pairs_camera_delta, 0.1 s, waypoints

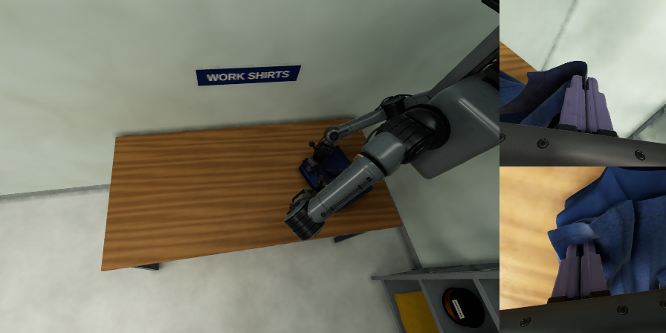R 345 14 1358, -16 48 86, 85 -38 37, 6. L 442 60 1113, 85 -44 30, 52 58 -63, 5. Base. Camera 1271, 8 -44 -89

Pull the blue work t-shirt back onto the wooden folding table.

R: position x=+6 y=-3 z=+2 rotation rx=+1.3 ry=+2.1 rz=-0.6 grip=+2 | L: position x=+0 y=+0 z=+0 rotation rx=+0.1 ry=+0.0 rz=+0.0 grip=+1 | base forward=+0 left=+0 turn_left=+0.0
